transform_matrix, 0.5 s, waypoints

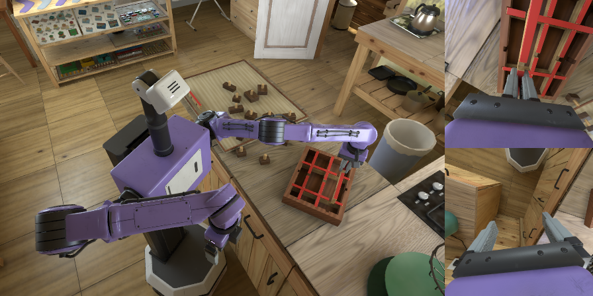R 392 -160 337, 0 0 -100, 0 100 0, 94. L 606 442 149, 0 0 -100, -100 -7 0, 11. Base. Camera 551 -412 1067, -36 56 -75, 84 54 0
right matrix: -1.000 0.000 0.001 0.392 0.000 1.000 0.001 -0.160 -0.001 0.001 -1.000 0.337; gripper: 0.094
left matrix: 0.071 -0.997 -0.004 0.606 -0.997 -0.071 0.001 0.442 -0.001 0.004 -1.000 0.149; gripper: 0.011
base: 0.000 0.000 0.000

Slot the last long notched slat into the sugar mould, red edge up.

left matrix: 0.071 -0.997 -0.004 0.601 -0.997 -0.071 0.001 0.442 -0.001 0.004 -1.000 0.104; gripper: 0.000
